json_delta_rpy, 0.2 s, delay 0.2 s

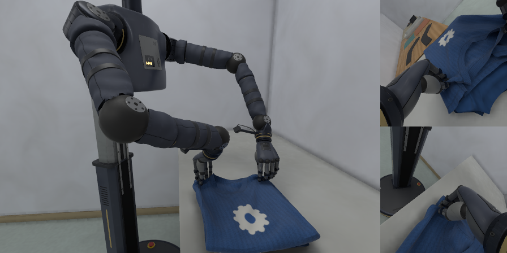R 322 -31 76, 0 -1 -100, -66 75 -1, 0, tips 16 41 125, 21 53 126, 3 47 126, -13 47 122, -27 49 109. L 532 72 77, 1 -3 -100, -26 97 -4, 0, tips 16 -40 125, 22 -53 126, 4 -49 126, -12 -47 121, -28 -49 109. Base. Camera 541 -675 447, -36 90 -23, 93 37 -2

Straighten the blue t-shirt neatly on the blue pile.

{"right": {"position": {"x": 0.2, "y": 0.6, "z": 0.5}}}
